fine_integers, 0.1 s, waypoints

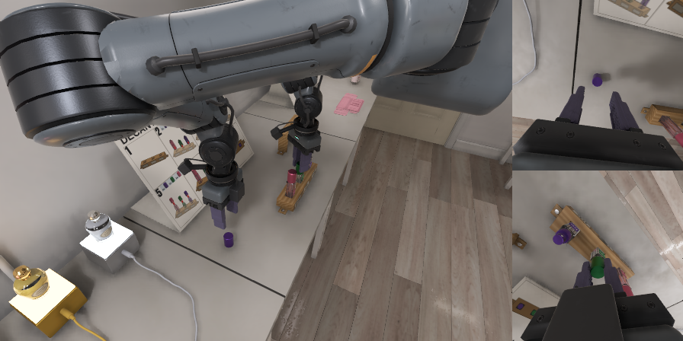R 241 -49 893, 0 0 -100, -83 56 0, 24. L 323 246 913, 0 0 -100, 1 -100 0, 46. Camera 46 624 1440, 35 -68 -64, -89 -46 0
24133,-4949,89278,14788,-27690,36,2434,32316,24601,91314,31384,95,1,4563

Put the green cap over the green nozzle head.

24089,-4953,88717,14774,-27705,25,1452,32295,24583,91345,31394,-86,40,4563
